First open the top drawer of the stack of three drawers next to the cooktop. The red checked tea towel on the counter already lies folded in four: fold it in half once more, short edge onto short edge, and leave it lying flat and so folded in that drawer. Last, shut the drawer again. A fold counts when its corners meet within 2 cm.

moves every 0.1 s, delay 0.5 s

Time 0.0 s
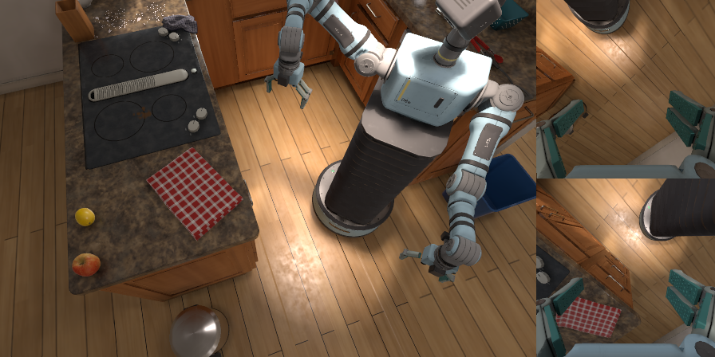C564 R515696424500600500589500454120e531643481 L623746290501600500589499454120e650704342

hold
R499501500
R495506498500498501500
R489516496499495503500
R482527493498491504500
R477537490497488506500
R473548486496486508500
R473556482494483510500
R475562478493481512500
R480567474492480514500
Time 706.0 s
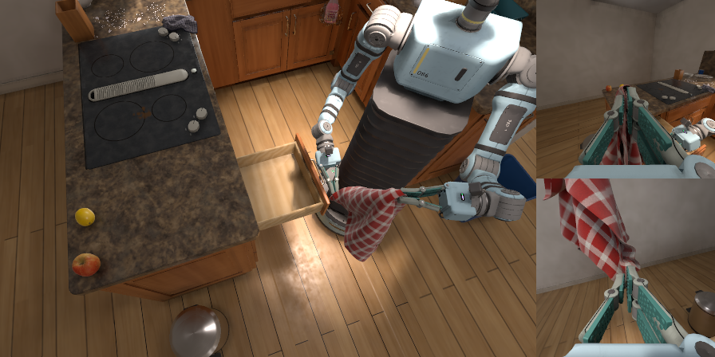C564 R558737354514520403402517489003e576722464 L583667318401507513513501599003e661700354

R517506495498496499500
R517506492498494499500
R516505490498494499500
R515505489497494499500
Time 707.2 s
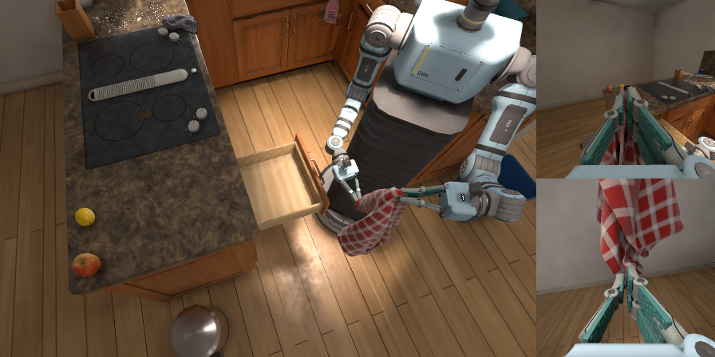C564 R580744346531511405406518471003e589724453 L583667318401507513513501599003e661700354

hold
R500500500
hold
R500501499
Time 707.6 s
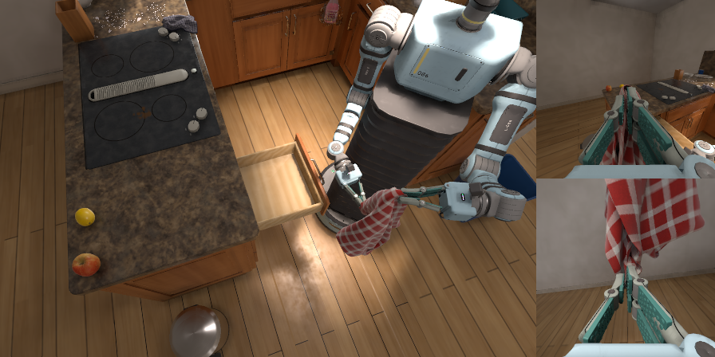C564 R584745343536508407408518466003e589724449 L583667318401507513513501599003e661700354

hold
hold
hold
hold
hold
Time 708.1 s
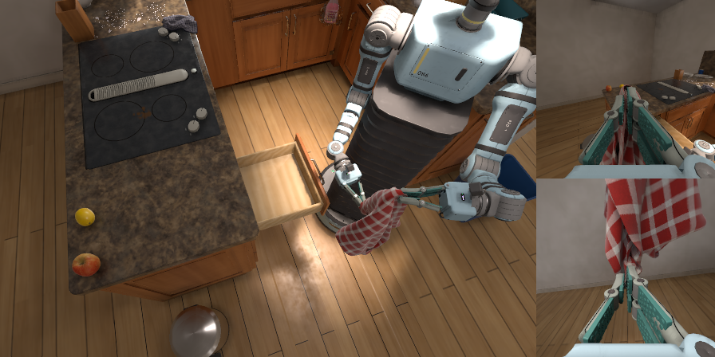C564 R584746343536509407408518466003e589724449 L583667318401507513513501599003e661700354

hold
hold
R500500501500500500532
hold
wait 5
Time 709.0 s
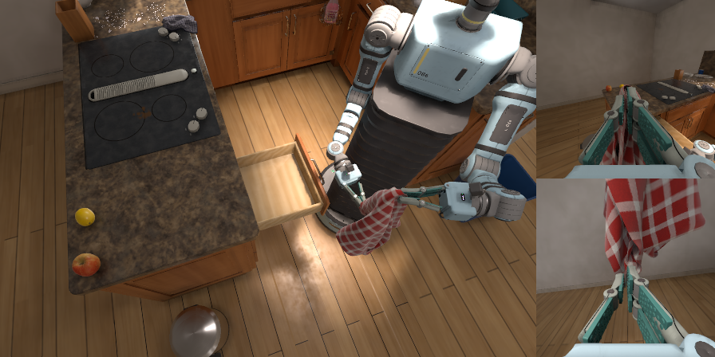C564 R584746343536509407408518466010e589724449 L583667318401507513513501599003e661700354

hold
hold
R496502507
R492505515
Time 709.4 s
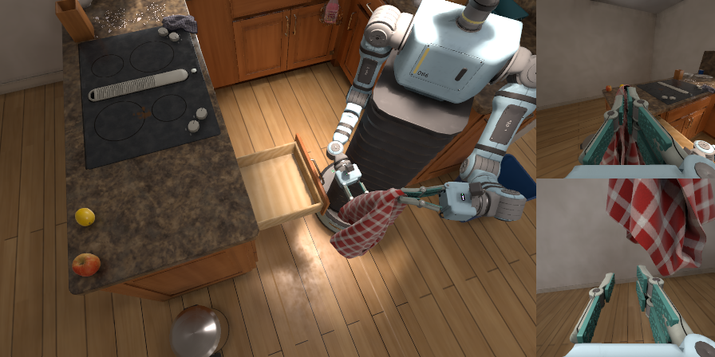C564 R584746344536509407408518466035e588724449 L583667318401507513513501599003e661700354

R489506519
R488505518
R484504517499500501500
R479502514498500502500
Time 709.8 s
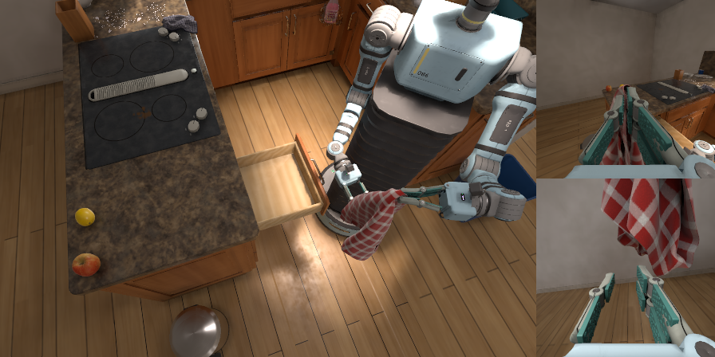C564 R583746344536509407408518466035e588724449 L583667318401507513513501599003e661700354

R475501511496499503500
R471500509495499504500
R470498508496499504500
R470497509496499504500
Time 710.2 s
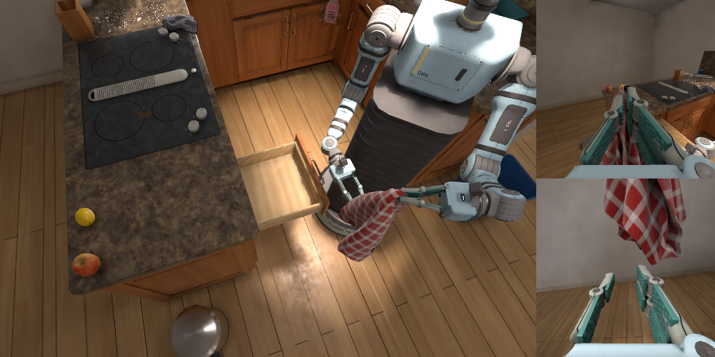C564 R579748351536509407408517466035e585724454 L583667318401507513513501599003e661700354

R470497509495499504500
R470498509495499504500
R472498508496500504500
R475499508497500503500
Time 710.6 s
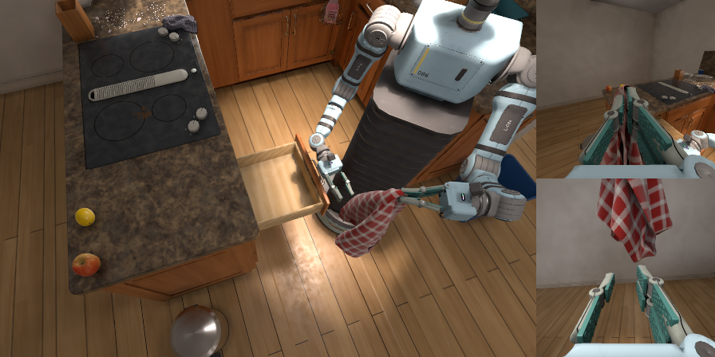C564 R567748356537505407407511464035e575723457 L583667318401507513513501599003e662700354

R485499505498500502500
R495500501
hold
hold
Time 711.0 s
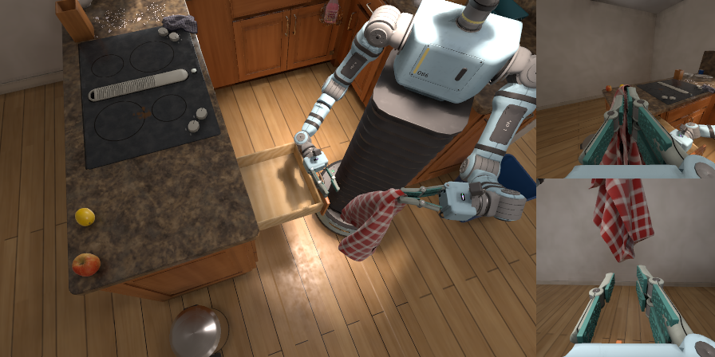C564 R555747360539502408408503461035e565720457 L583667318401507513513501599003e662700354

hold
hold
hold
hold
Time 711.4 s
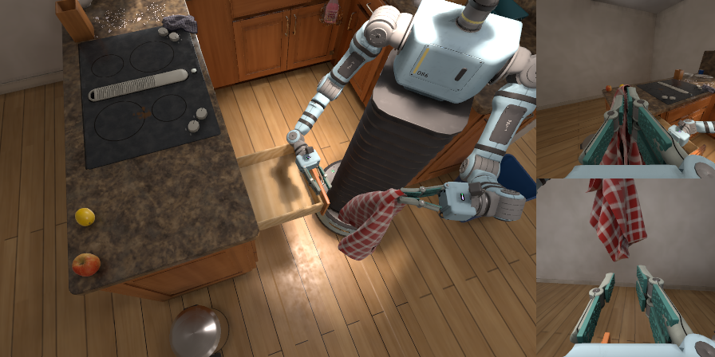C564 R549747362539500408408500461035e560719456 L583667318401507513513501599003e661700354

hold
hold
hold
hold
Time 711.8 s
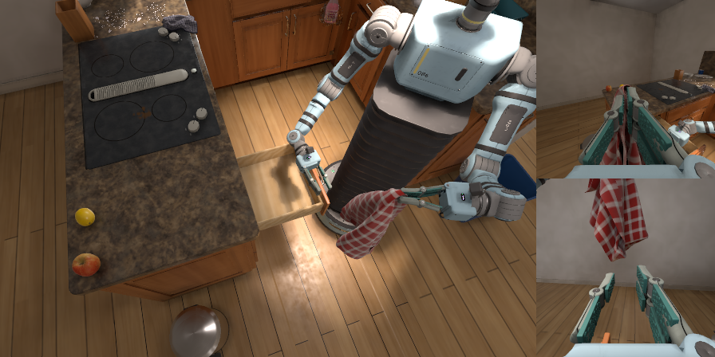C564 R549747362539500408408500461035e560719456 L583667318401507513513501599003e661700354

hold
hold
hold
hold
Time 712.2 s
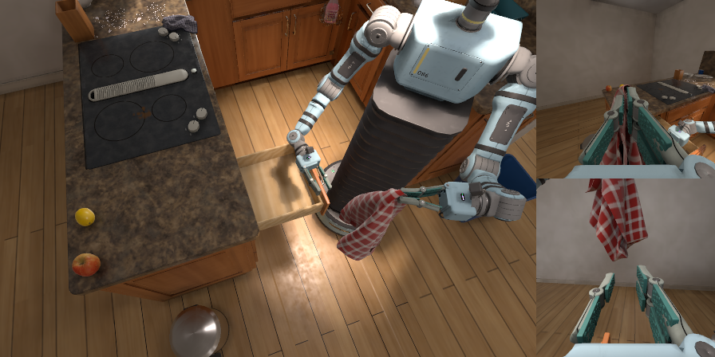C564 R549747362539500408408500461035e560719456 L583667318401507513513501599003e661700354

hold
hold
hold
hold
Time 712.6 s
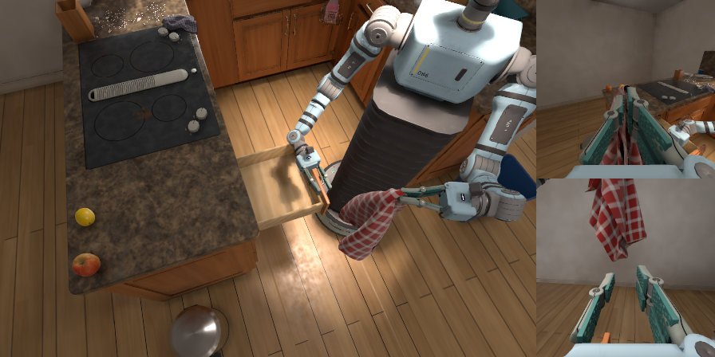C564 R549747362539500408408500461035e560719456 L583667318401507513513501599003e661700354

hold
hold
hold
hold
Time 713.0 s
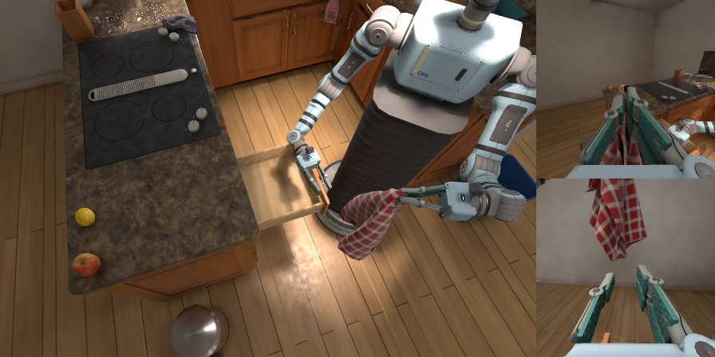C564 R549747362539500408408500461035e560719456 L583667318401507513513501599003e661700354

hold
hold
hold
hold
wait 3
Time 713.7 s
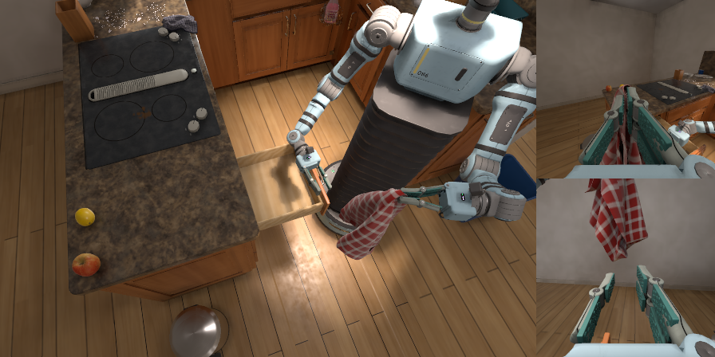C564 R549747362539500408408500461035e560719456 L583667318401507513513501599003e661700354

hold
R500497501496500505505 L501492501500500501500
R501495502493501511500 L501483503501501502500
R501494502491501514500 L501479503501502503500
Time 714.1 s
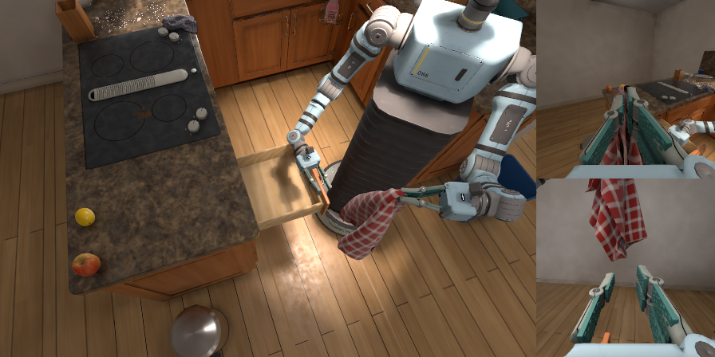C564 R549747362539500408408500461035e560719456 L583667318401507513513501599003e661700354

R501493501489501515500 L501480502500502503500
R500493502489501515500 L502481502500502503500
R501493502489501515500 L502480502501501504500
R501493502489501515500 L502480501501501504500
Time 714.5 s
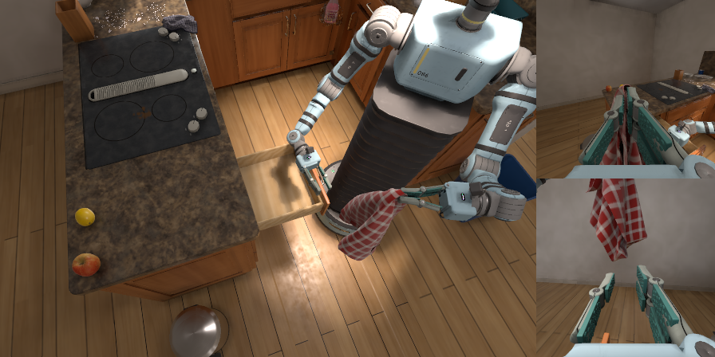C564 R549747362539499408408497461036e560719456 L583666318401506513513501599003e661700353

R500493501489502516500 L501480501500502503500
R500493501489502516500 L501480502500502503500
R501493501489501515500 L501480502501501503500
R502492501489501515500 L501480502501501503500
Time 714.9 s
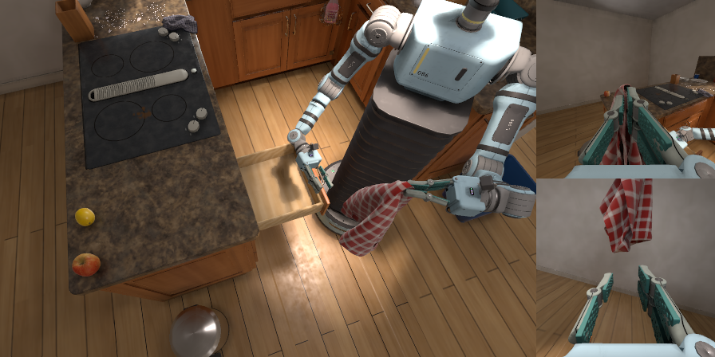C564 R550744363538494408411472465040e561719457 L584658319401503516516500599003e661696351

R501492501490501515500 L502481502500502503500
R501492501489501516500 L502481503500502504500
R501493501489502515500 L501480503501502504500
R501493501489502515500 L501480503501502503500
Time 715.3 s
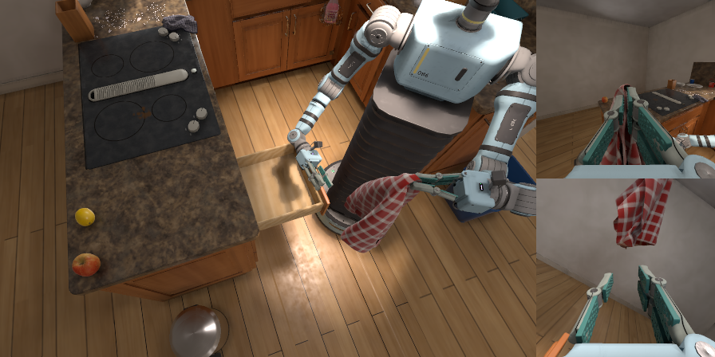C564 R550741363537488408419447474040e561719457 L584649320402499518518500598003e660693348

R501493501490502515500 L501480504501501503500
R501493500490503515500 L501481503500501503500
R501492500489504515500 L502480503500502503500
R501492500489505515500 L502480502501502503500
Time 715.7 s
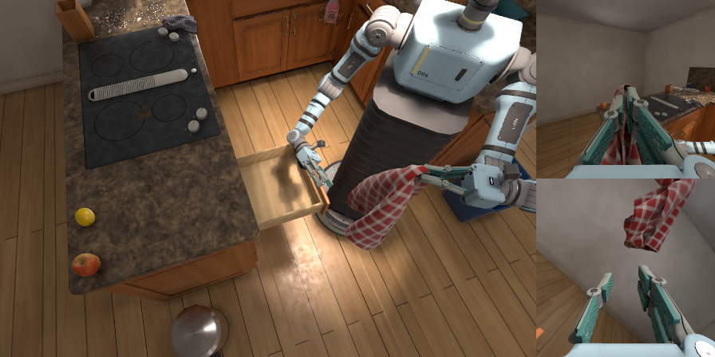C564 R550738364540483410434427485040e560719456 L585641320402494520520500598003e659689346

R502493500489506514500 L501480502501501504500
R502493500489505514500 L501480502501501504500
R501492499489505514500 L501481502500502504500
R501492499489505514500 L501484501500502503500
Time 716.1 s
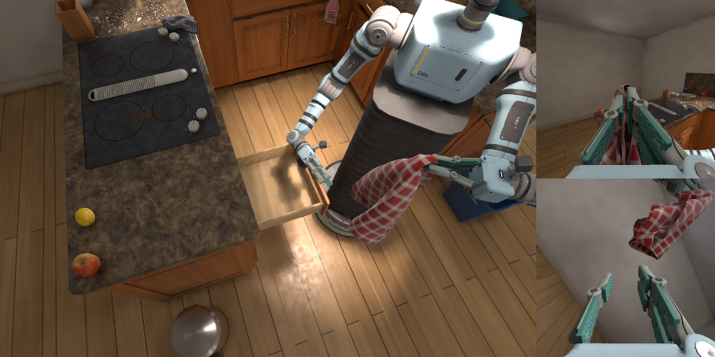C564 R551736364541478411452412500040e560719456 L585633322403490522522500597003e658685344

R502493500489505515500 L501486501501501502500
R502493500489505515500 L501490501501500502500
R502492499489505514500 L501491501
R502492499489505514500 L500493501
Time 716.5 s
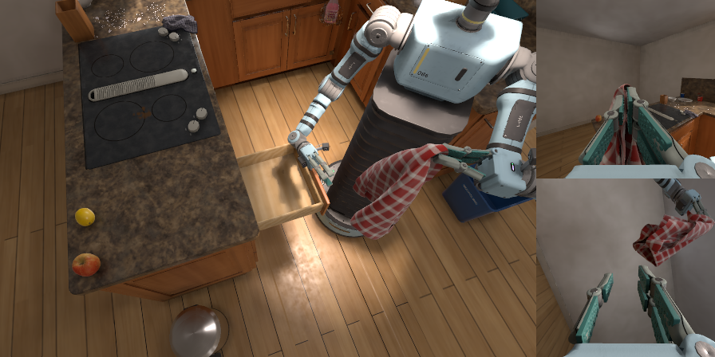C564 R551733364539472412473405518040e561719456 L586624322404486525525500597003e657681342

R502492499489505514500 L500494501500501501500
R503492498489505514500 L500494500
R503492498489505514500 L501493500501500501500
R503493498489506514500 L501493500501500501500
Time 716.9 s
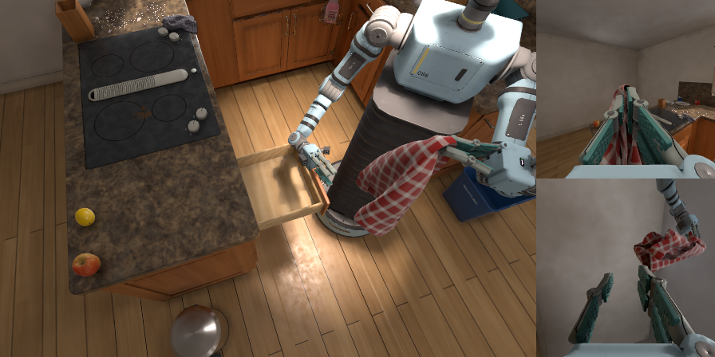C564 R552729364539467414496406535040e562719454 L586619323405483526527500596003e656678340

R502493498489508514500 L500493501500500502500
R503492497490509513500 L500493502
R504492497490509513500 L500492502500501501500
R504492497489509513500 L501492501501501501500
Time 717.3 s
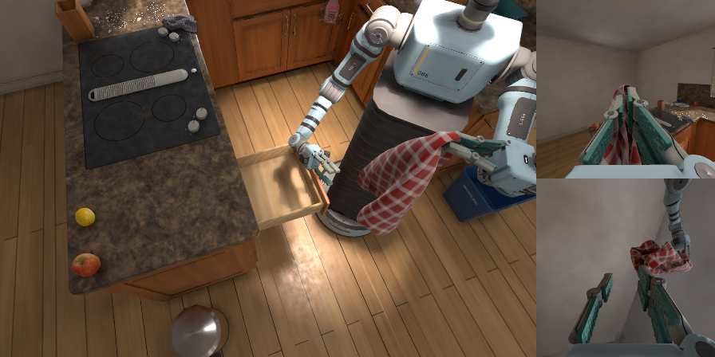C564 R552726363540461417518414549040e562719452 L586616323406481527528501596003e655676340

R503493497489509513500 L501493501
R503493497490509513500 L501494501500500502500
R503493497490509513500 L500493501
R503493497490508513500 L500493501
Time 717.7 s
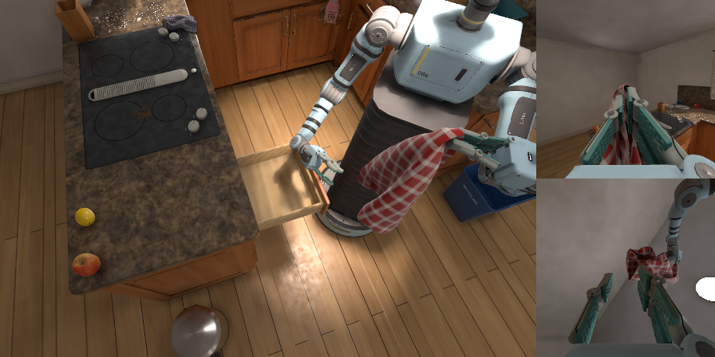C564 R553723362540457419540429558040e563720451 L586613323406480527527501596003e655674340

R503492497490509513500 L501493501501501501500
R503492496490509513500 L501493501501501502500
R504492496490509513500 L501493501
R504493497490509513500 L500494501500500501500
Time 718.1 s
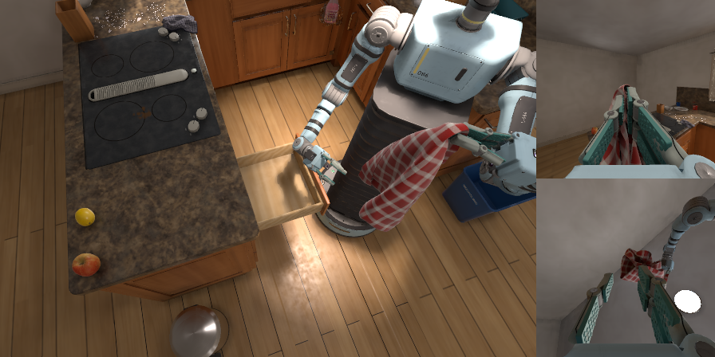C564 R555720360538452421560448561040e564720449 L586610323406478528528501596003e655673339

R504493497490509513500 L500494501500500501500
R503494497491508512500 L500493500500501502500
R503494498492506510500 L500493500
R502497499495503505500
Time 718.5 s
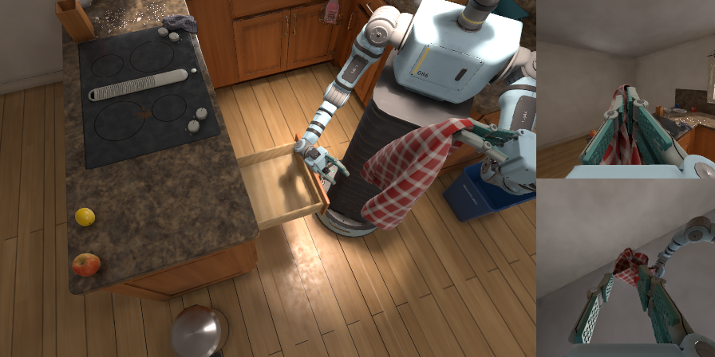C564 R556717358538448424576470558040e565721447 L586607324407476529529501596003e654671339

hold
R500499500500500500500
hold
R500500501 L500499501
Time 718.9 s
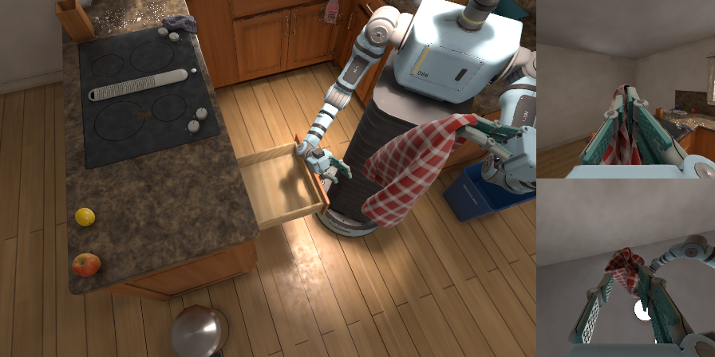C564 R557714357538444427587494550040e566721445 L586605324408475529530501595003e654669338

hold
hold
hold
hold
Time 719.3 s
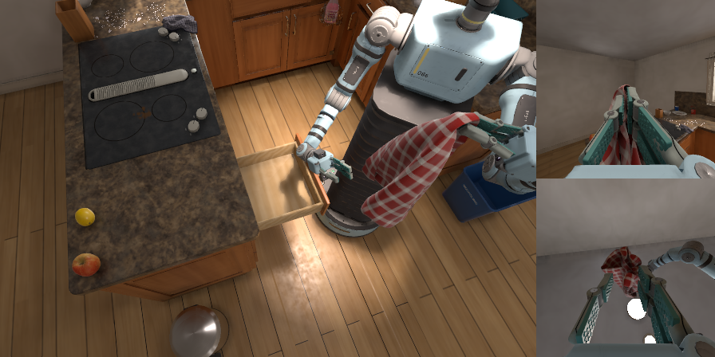C564 R558713356539442428588500547040e566720444 L586604324408474529530501595003e654669338

hold
hold
hold
hold
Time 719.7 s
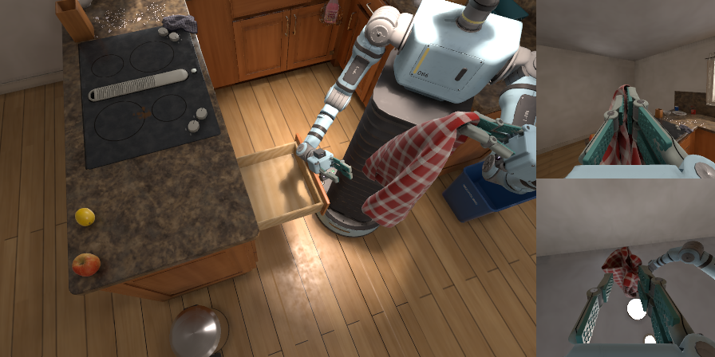C564 R558713357539443428588500547040e566720444 L586604324408474529530501595003e654668338

hold
hold
hold
R505491493498496499514
R511483485497493498500
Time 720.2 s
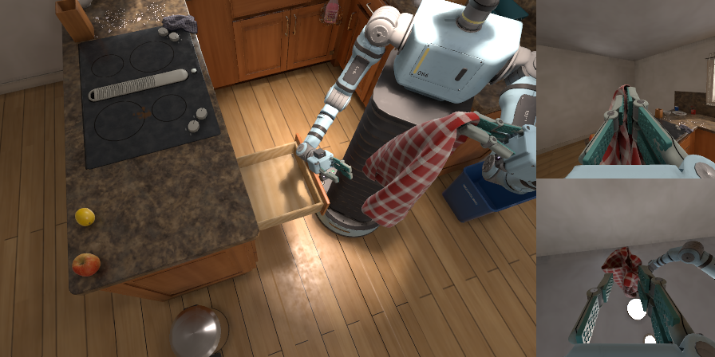C564 R558713357539443428588500547040e566720444 L586604324408474529530501595003e654668338

R513479481497491498500
R512478481496490498500
R513478481496489497500 L501500500
R512479482496489497500
R509482487497492498500
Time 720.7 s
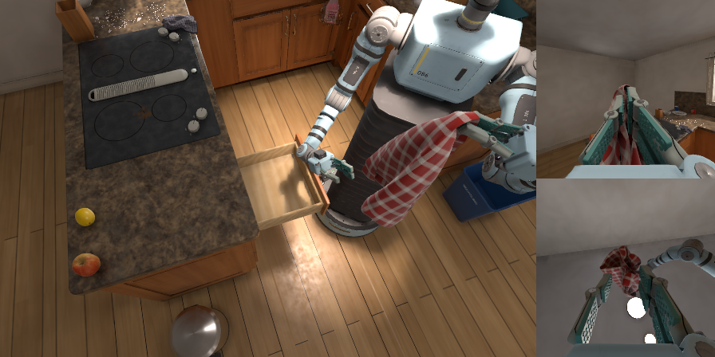C564 R559711355541441431586500551049e566720442 L586603324408474529530501595003e654668338

R506485491498495499500
R505488494499497500500
R504491496
R503492496499500499500
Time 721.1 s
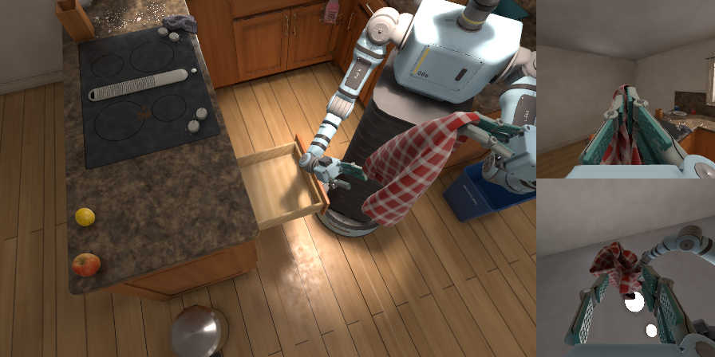C564 R565702347548435441578499563054e566718431 L586604324408474529530501595003e654669338

R503492496
R503491496499500499500
R503490496499500499500
R502490497
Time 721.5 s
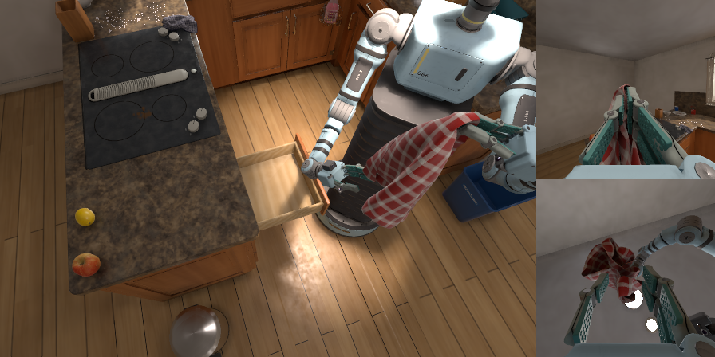C564 R567696343551433446573500569054e567715424 L586604324408474529530501595003e654669338

R503490497499500499500
R503490498
R503491498499500499500
R502495499
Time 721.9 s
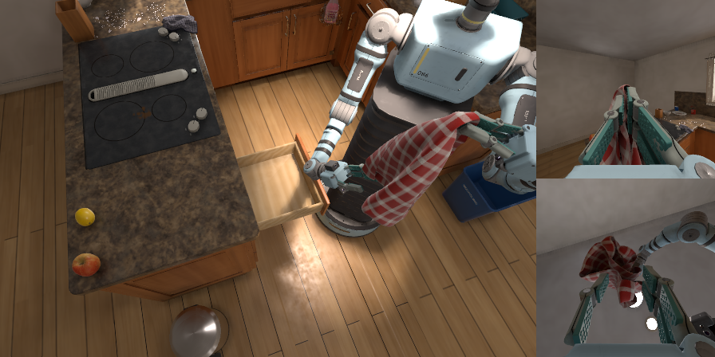C564 R569692341550431447573500569054e568715422 L586604324408474529530501595003e654669338

hold
hold
hold
hold
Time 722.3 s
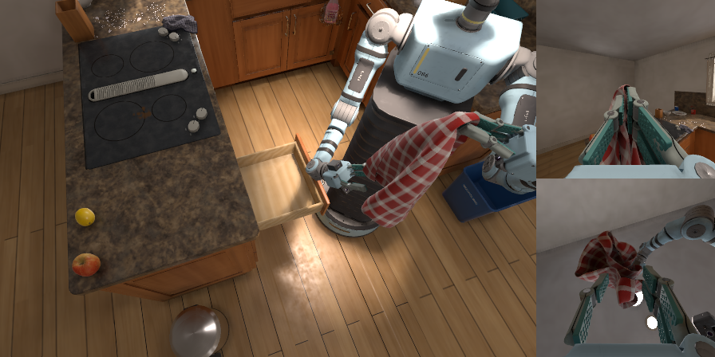C564 R570688339549430448573500569054e569715422 L586604324408474529530501595003e654669338

hold
R502499503500500500474
R504498506
R505498508
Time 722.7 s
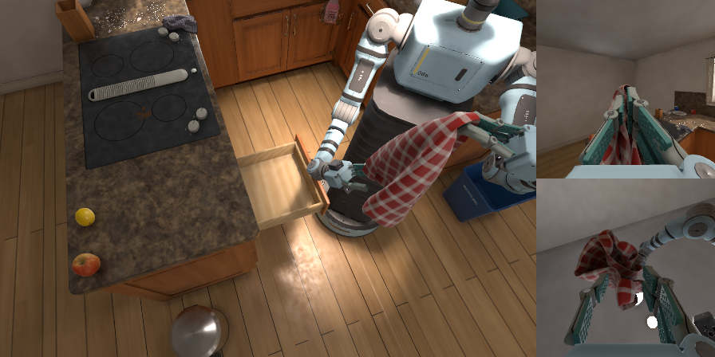C564 R570687339549430448573500569054e570715421 L586604324408474529530501595003e654669338

R504499507
R503499505
hold
R501500501
R501499501
hold
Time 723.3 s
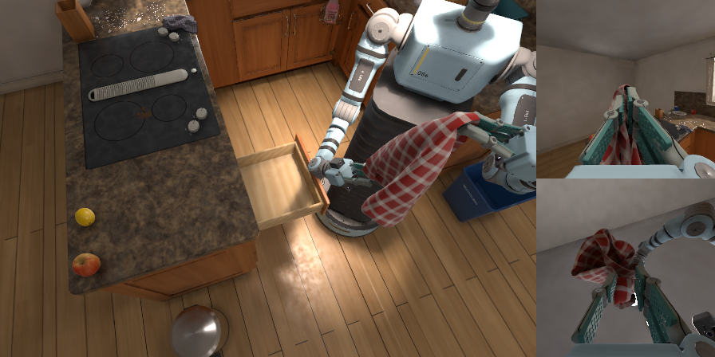C564 R571686341549430448573500568028e571716424 L586604324408474529530501595003e654669338

R500498501
hold
R500498501
R500498500
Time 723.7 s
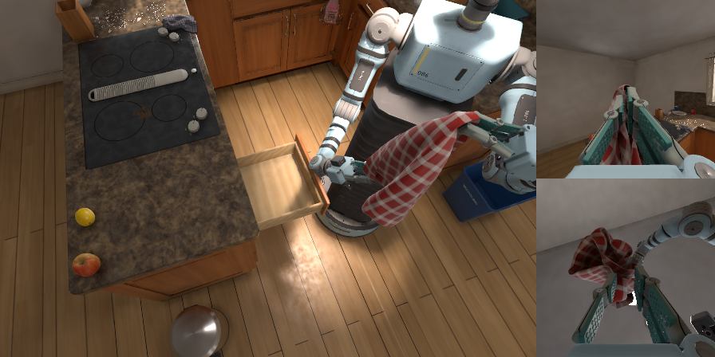C564 R572686342549430448573500569028e572717425 L586604324408474529530501595003e654669338

R500497500
R500495500
R500493501
R500491501
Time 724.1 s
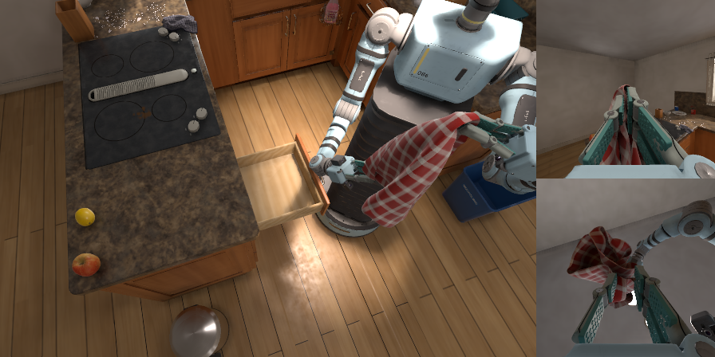C564 R572686343549430448573500569028e572717426 L586604324408474529530501595003e654669338

R501492500
R501495500
hold
hold
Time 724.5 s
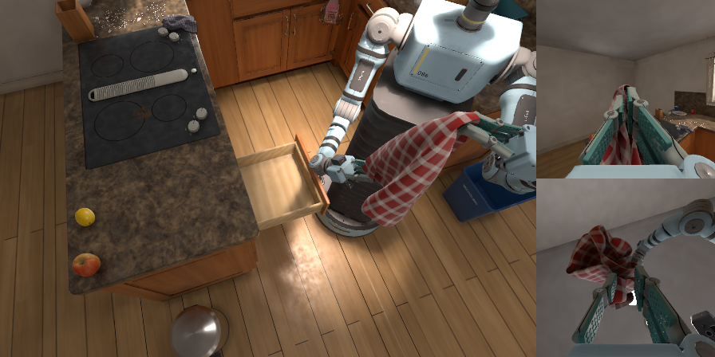C564 R572684343549430448573500569028e572717426 L586604324408474529530501595003e654669338

hold
hold
hold
R500500500500500500490
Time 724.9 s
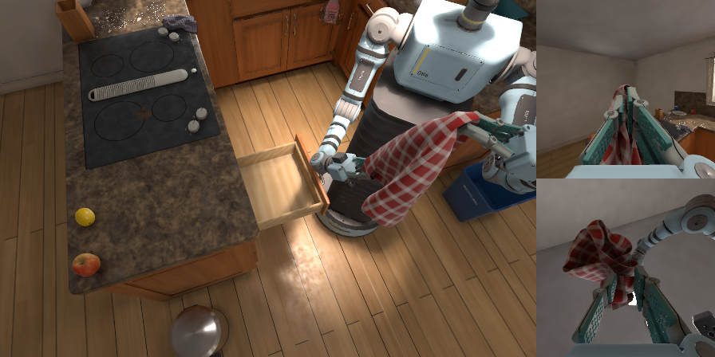C564 R572681343549430448573500569028e572718426 L586604324408474529530501595003e654669338

R500500500500500500490
R500499501500500500490
R500499501500500500482
hold
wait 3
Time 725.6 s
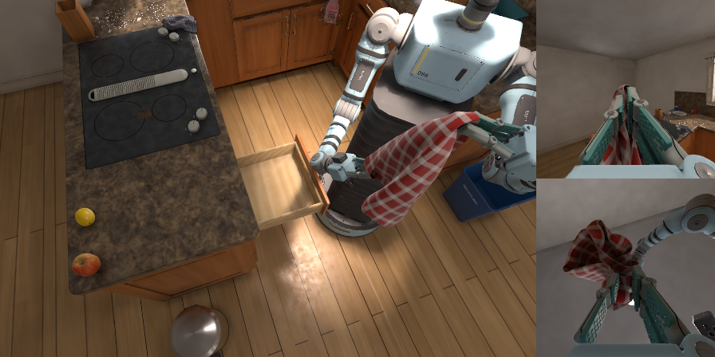C564 R572681342549430448573500569018e572717426 L586604324408474529530501595003e654669338

hold
hold
hold
R497502502503500503500
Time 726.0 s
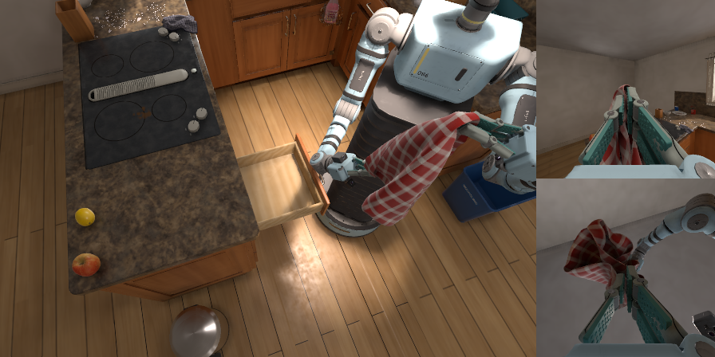C564 R572681343549430448573500569002e572718426 L586604324408474529530501595003e654669338

R494503504506500506500
R492503506508500507500
R491503506509500508500
R491503506509500508500
R492503506509500508500
R492503506508500508500
R492503506508500508500
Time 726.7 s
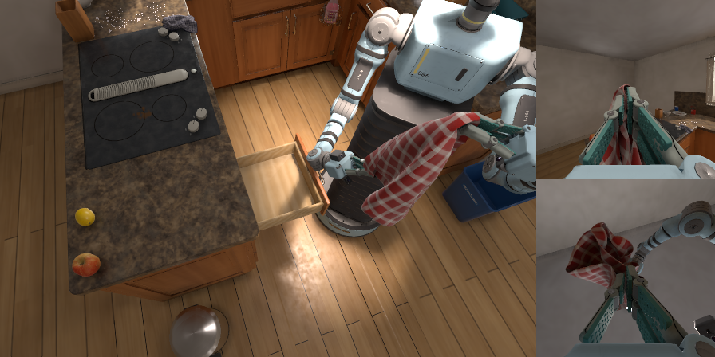C564 R571682344553436444573500569002e570718428 L586604324408474529530501595003e654669338

R492503506508500508500
R492503506509500508500
R492503506508500508500
R493503505507500507500
